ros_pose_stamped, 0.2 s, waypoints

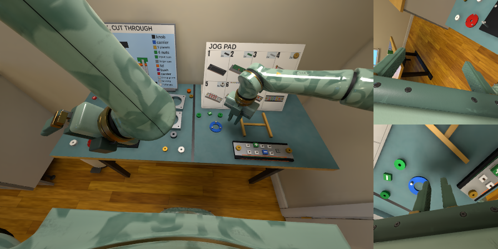R 508 -182 845, -1 1 -100, -62 -79 -1, 20. L 291 242 1047, 3 85 -53, 20 -52 -83, 110. Base. Camera 158 3 1312, 56 3 -83, 5 -100 0
right_pose: {position: {x: 0.5083, y: -0.1816, z: 0.8452}, orientation: {x: -0.946, y: 0.325, z: 0.004, w: 0.004}}
right_gripper: {position: 0.0198}
left_pose: {position: {x: 0.2910, y: 0.2420, z: 1.0471}, orientation: {x: -0.870, y: -0.081, z: -0.062, w: 0.483}}
left_gripper: {position: 0.1100}
base: {forward: 0.0000, left: 0.0000, turn_left: 0.000}

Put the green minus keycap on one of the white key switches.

right_pose: {position: {x: 0.5478, y: -0.1427, z: 0.8447}, orientation: {x: -0.906, y: 0.422, z: 0.000, w: 0.006}}
left_pose: {position: {x: 0.2908, y: 0.2420, z: 1.0468}, orientation: {x: -0.870, y: -0.081, z: -0.062, w: 0.483}}
